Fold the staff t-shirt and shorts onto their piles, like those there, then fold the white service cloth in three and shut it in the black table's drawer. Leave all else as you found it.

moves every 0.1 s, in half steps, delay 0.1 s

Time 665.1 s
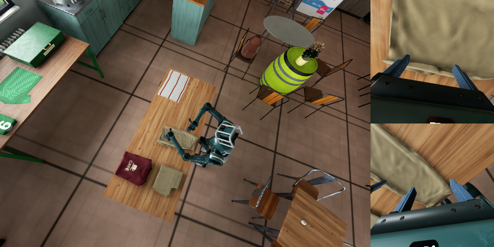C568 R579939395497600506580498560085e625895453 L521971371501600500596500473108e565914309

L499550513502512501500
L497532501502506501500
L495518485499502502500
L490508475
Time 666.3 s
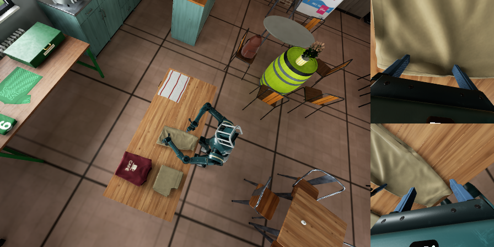C568 R579939395497600506580498560085e625895453 L514981357500600500594500465108e565921302

L485500457e500496474
L488498466
L493496474500500500497
L500490481
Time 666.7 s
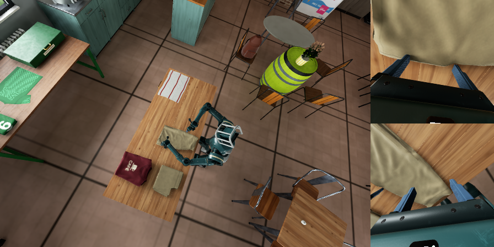C568 R579939395497600506580498560085e625895453 L511981349500600500594500465108e565920296

L504484486
L509474489
L512468489500500500495
L516460489
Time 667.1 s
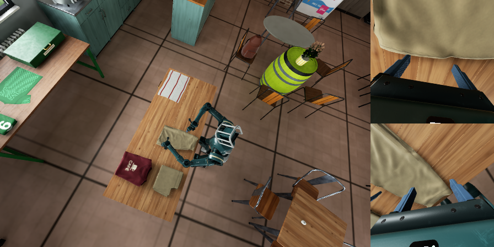C568 R579939395497600506580498560085e625895453 L512977346500600500594500465101e565918292

L519456488
L515460491
L512470493
L507484497
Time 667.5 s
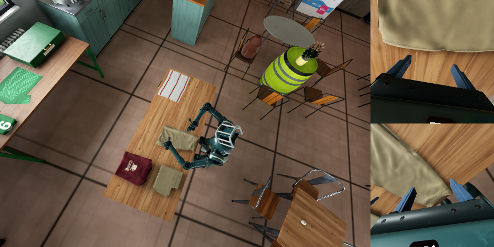C568 R579939395497600506580498560085e625895453 L516968344500600500594500465100e566915287

L503494499500500500503
hold
L500500500500500500495
hold
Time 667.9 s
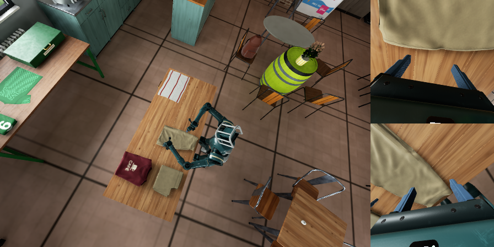C568 R579939395497600506580498560085e625895453 L517967343500600500594500465101e566914286

hold
R494500501498508499500 L499502502
R488502504498516499500
R482508505498524499500 L503502502
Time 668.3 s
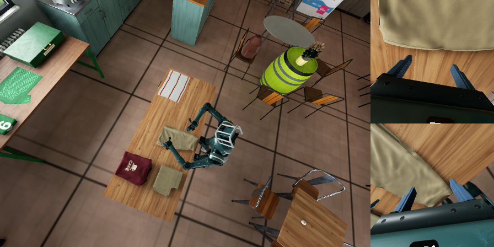C568 R578939395498600505582499557085e625895453 L517967344500600500594500465098e566914286

R477512507498530499505 L505500503500500500503
R472518506497532501500 L507502504
R472524506497534501500 L510502506500500500495
R472528506497534501500 L513502509
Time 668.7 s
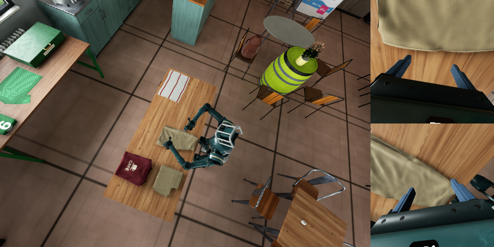C568 R573942397499600504593499537090e623897452 L518967344500600500594500465101e566914286

R471532505497534501500 L513502509500502500493
R472538503498532499500 L515504510
R470540502498532499500 L517506511
R469542504497534501503 L520506513
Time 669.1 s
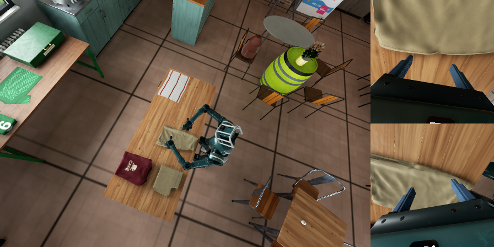C568 R567950398501600502599499513090e621900450 L521968346500600500593500464094e566915285

R469546504497534501500 L522506514
R469548504497532501500 L522506514
R470552502497532501497 L522508514498500499503
R467554503497532501500 L524512515e498500506
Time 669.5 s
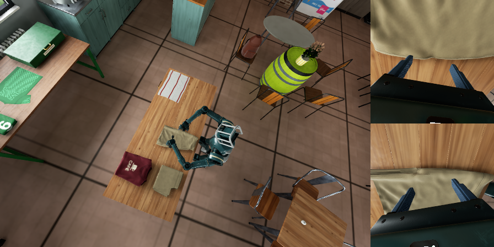C568 R561959399502600500600498490093e619905447 L525969349500600500593500464094e566916285

R465558504497532501500 L526518519501500498493e498502506
R467570500499528502500 L528534520e500512504
R472578499500524500500 L528550520500500500500
R482568498500514500500 L519552512
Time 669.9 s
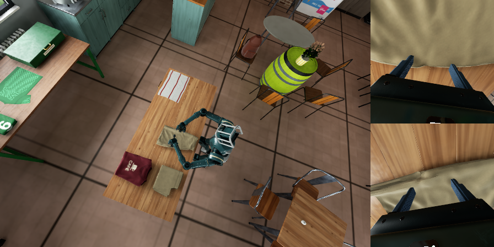C568 R553974400501600498594498466090e616912442 L531975353500600500593500464090e566917286

R493548500 L508546505
R499526502 L502526501
R500508500
L500500500
